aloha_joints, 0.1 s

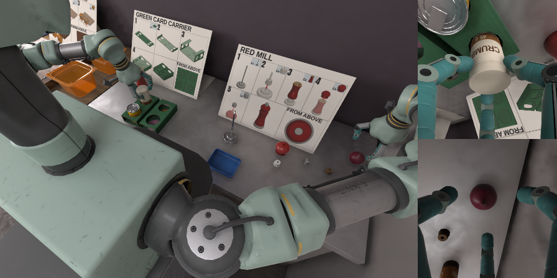R joints 98 50 -116 53 -101 79 -89, 615 -529 99, 18 -8 -98, -38 -93 1, 79, tips 0 -48 147, 41 24 146, -41 24 147. L joints 67 71 -69 123 -135 96 108, 442 345 98, 25 -7 -97, 6 100 -6, 42, tips 0 30 146, 23 -14 146, -26 -16 146. Torso joints 329. Base. Camera -10 -242 682, 51 29 -81, 50 -87 0
[1.169, 1.245, -1.207, 2.139, -2.350, 1.680, 1.887, 0.29, 0.000, 0.030, 0.146, 0.023, -0.014, 0.146, -0.026, -0.016, 0.146, 1.706, 0.876, -2.017, 0.920, -1.768, 1.378, -1.556, 0.56, 0.000, -0.048, 0.147, 0.041, 0.024, 0.146, -0.041, 0.024, 0.147, 0.329, 0.000, 0.000, 0.000]

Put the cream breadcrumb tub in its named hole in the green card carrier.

[1.122, 1.242, -1.216, 2.131, -2.371, 1.629, 1.910, 0.19, 0.000, 0.015, 0.140, 0.006, -0.004, 0.138, -0.009, -0.003, 0.138, 1.706, 0.876, -2.017, 0.920, -1.768, 1.378, -1.556, 0.56, 0.000, -0.048, 0.147, 0.041, 0.024, 0.146, -0.042, 0.024, 0.146, 0.329, 0.000, 0.000, 0.000]
